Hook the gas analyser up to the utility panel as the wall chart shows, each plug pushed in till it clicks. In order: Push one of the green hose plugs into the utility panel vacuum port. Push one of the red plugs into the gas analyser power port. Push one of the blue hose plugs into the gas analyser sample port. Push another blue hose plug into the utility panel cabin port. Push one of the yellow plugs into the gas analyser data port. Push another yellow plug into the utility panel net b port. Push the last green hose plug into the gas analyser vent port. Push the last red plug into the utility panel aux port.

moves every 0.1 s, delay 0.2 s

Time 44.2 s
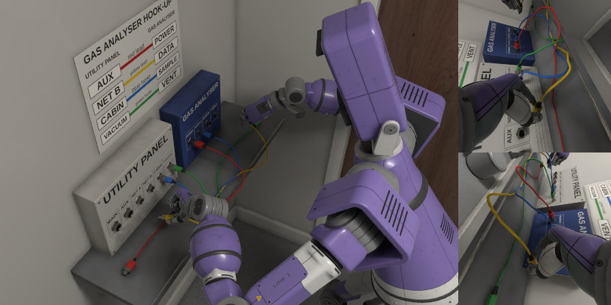C543 R514753564461573556419503441005t515533624i517561625m507545563r490543556e622725545 L455753457432573500497498400005t515468624i516440626m507455563r490457556e500719360

R469494482500476500500 L491494523501525500500
R470496484500484501500 L490496525501520500500
R476499487500492501500t503516494i501486495 L492497523500513500500
R483500491500497500500 L494499517500506500500
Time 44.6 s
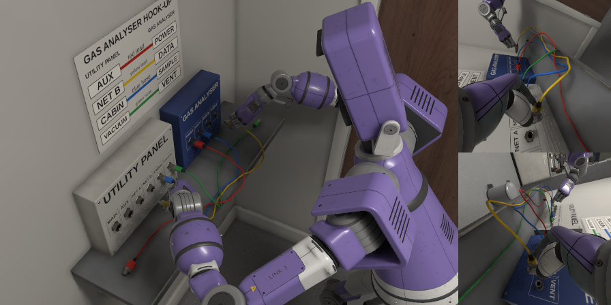C543 R500749555441573534452502412005t515533624i517561625m507545563r490543556e608725547 L453749467438573529455498410005t515468624i516440626m507455563r490457556e495712363

R490500495 L497500510t502484495i503516494
R495500497 Lt502489497i502511496
R498500499 L499500501t501493498i501508497
Li501508498
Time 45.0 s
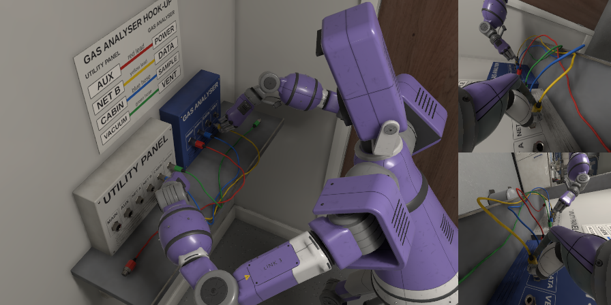C543 R492749551438573529459502409005t515533624i516561625m507545563r490543556e599726545 L450749474442573536445498416005t515468624i516440626m507455563r490457556e492712371

Lr500500501
hold
hold
hold
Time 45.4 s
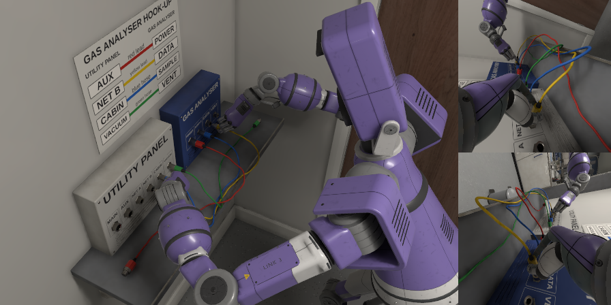C543 R492749551438573529459502409005t515533624i516561625m507545563r490543556e599726545 L450749475442573536445498416006t515469624i516440626m507455563r490457556e492712371

R497500502499501499500 L497500503499498497500
R493501503 L495500506498497495500
R492501504 L494499507
R494500503 L494500504499499499500
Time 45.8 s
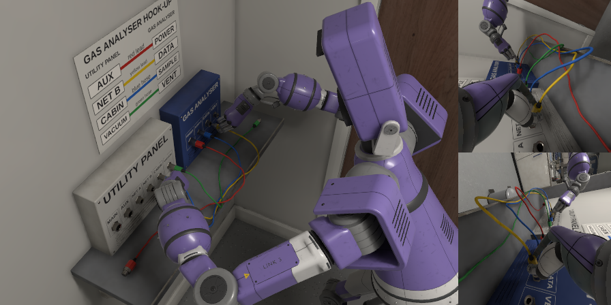C543 R491749551439574529458502409005t515533624i516561625m507545563r490543556e598726545 L449749475443575535446499416006t515469624i516440626m507455563r490457557e492712372

R496499502 L495500502
R496500502 L497500502
hold
Lt501491498i501509497
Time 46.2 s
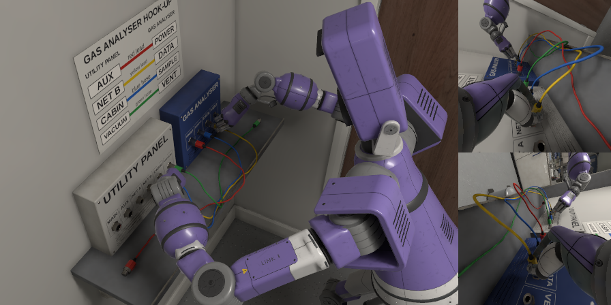C543 R489749552439574529458501409005t516533624i516561625m507545563r490543556e595726545 L448749477444576533447499415006t516469624i516440626m507455563r490457557e490712375

Lt501489497i501511496
L498500500t501488497i502513496r500500499
Rt501519493i503482493 Lt502483495i503517494
R497500503t502530487i505472487m500500501 L496500501500501500500t503473489i505526488m500500501r500501500
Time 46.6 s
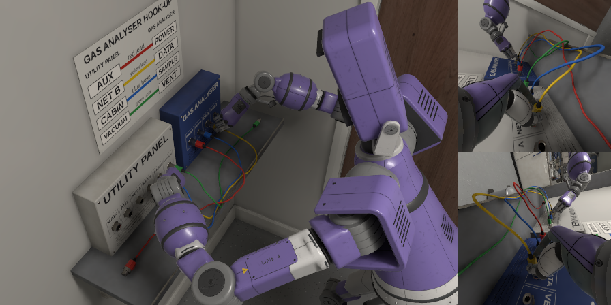C543 R489749552439574529458501409005t517533624i516561625m507545563r490543556e595726545 L447749477444576533447498415006t516469624i516440626m507455563r490457557e490712376

R496500504500500500500t503533485i506469485 L495501501t504465484i507534482
R494500505i506468484 L494500502500501500500t503466484
R494500505500499500500 L492500502500501500500t503466484i507535481m500499499r500499500
R494500506t502532484m500500499 L491500502
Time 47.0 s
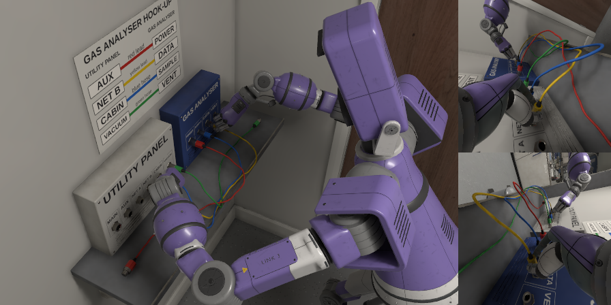C543 R488749553439574529458501409004t517534624i516561625m507545563r490543556e594726545 L447749477445576534446498416004t517467624i516441626m507456564r490458556e490712376

R493501506 L491500502
L492500502501500501500
R494500505
hold
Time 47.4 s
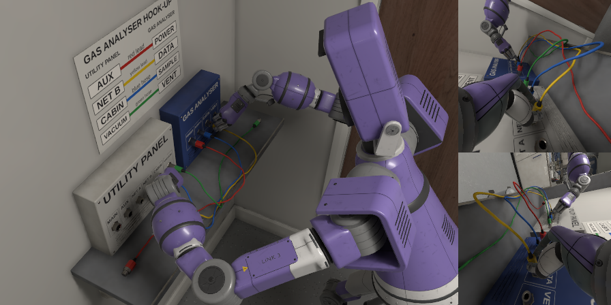C543 R487749553439574528460501409003t518535623i516562625m507545563r490543556e592725545 L446749478446577534445499416004t518467624i516440626m507455563r490457556e490712378

hold
R493501506 L491500502
R492501507 L488500503
R491501507t500531485 L487500504
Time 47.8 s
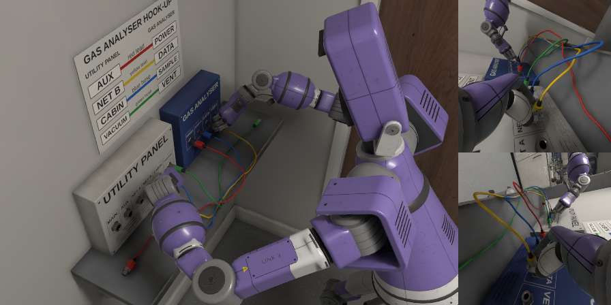C543 R487749553439574528460501409003t518535623i516562625m507545562r490543556e592725545 L446749478446576535445499417004t518467624i516440626m507455563r490456556e490712378

R492501506 L487501503t501467484
R492501507 L489501503
R491501507 L488501503
R490502507t502531485 L487501504
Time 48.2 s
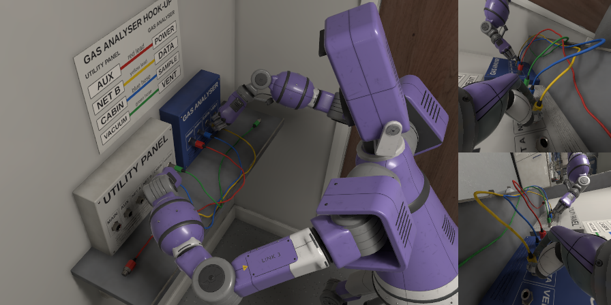C543 R487749554439574528460501408003t518535623i516562625m507545562r490543556e591725545 L445749478446576535445499417004t518467624i516440626m507455563r490456556e490712379

R490502507 L487501504
R490502507 L487501504
L488501504
R494502504 L493501503
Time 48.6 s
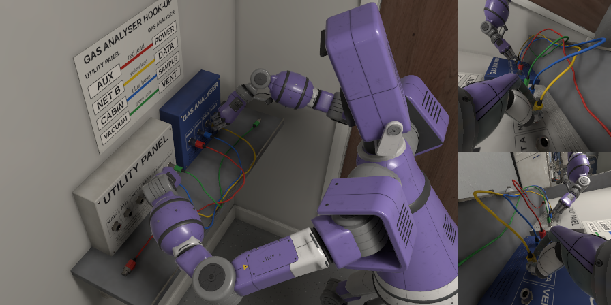C543 R486748554439574528460501408003t520535623i516562625m507545562r490543556e590725544 L444749478446577535445499417004t519466623i516440626m507455563r490456556e490712380

R497502501 L498501501e499496496
R497502500 L498501501
L497501501500500500500
R496502501
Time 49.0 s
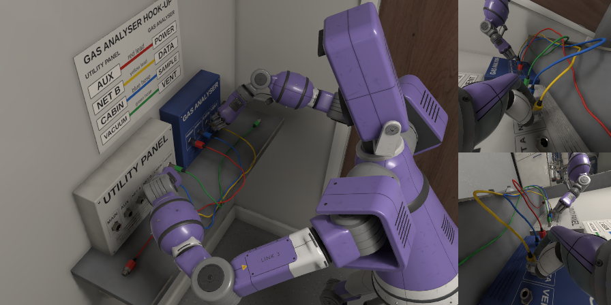C543 R486748554439574528459502409003t520535623i516562625m507545562r490543556e591725545 L445749478445576535445498416004t519467623i516440626m507455563r490456556e490712378

L497501502
Rt500524490i504475489 Lt501474489i505528487
R498501501t500509497i501491497 L498501501t500491497i501510497
R499500501t500499500i500501500 L499500500t500501500i500499500
Rt500499500 Lt500501500i500499500
R500499500t500498500i500501500 L500499500t500501500i500499500
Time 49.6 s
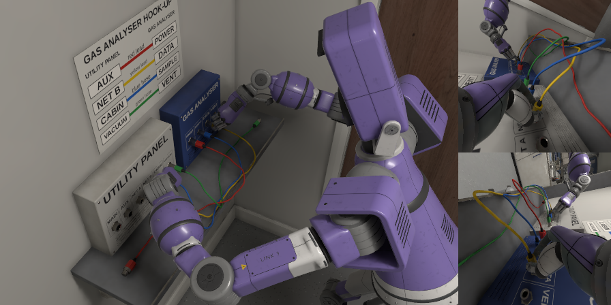C543 R486748554439574528459502409004t520535623i516562625m507545562r490543556e591725545 L445749478445576535445498417004t518467624i516440626m507455563r490456556e489711378

R504494498t500498500i500502500 L504494498t500502500i500499500
R509487496t500497500i500503500 L508487495t499505500i500495499m500500502r500501501
R518479492 L515479490t498508500i500492499m500499504r500502505
R526475491500502500500t498496500m500499504r500498504 L520476484500498500500t497505500i499494499m500501505r500503507
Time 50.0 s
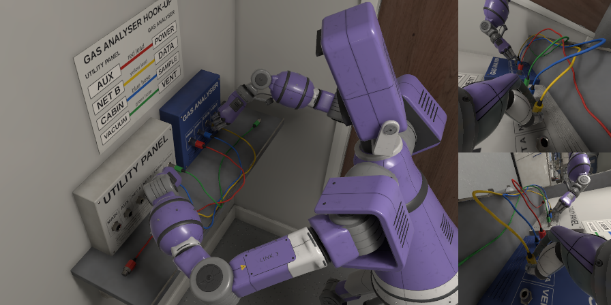C543 R486748554439574529459502409008t520532624i516564625m507545562r490543556e592725545 L445748478445576535445498416008t519469624i516437626m507455563r490456556e490711377

R533479495500510500500t497497500i499500500m500499506r500499505 L518478475500491500500m500502508r500502507
R536486500500519500500t496497501i499500500m499500507r500499505 L510485469500483500500m500502507
R534494508500525500500m499500506r500499505 L499495468500476500500t499500501m500501504r500500503
R526501514500527500500m500500505r500499505 L490505472500473501500m499500502
